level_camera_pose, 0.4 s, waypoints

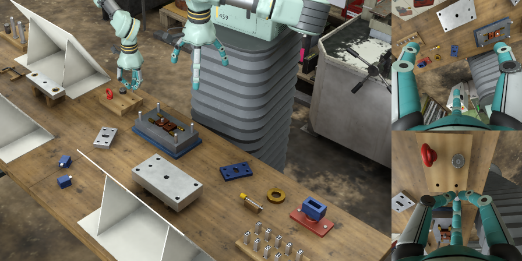R -228 1148 1685, 0 100 0, 95 0 31, 7, tips 0 -11 146, 10 6 146, -10 6 147. L 13 812 1277, 0 100 0, -82 0 57, 142, tips 0 82 147, 71 -41 147, -71 -41 147. Camera 1243, 0 63 78, 100 -1 0
R443787671500600500595500531007t500500500i500500500m500500500 L503703569500600500418500557142t500500500i500500500m500500500

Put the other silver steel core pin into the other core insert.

R449779662500600500595500531000t500506497i491495495m509495495
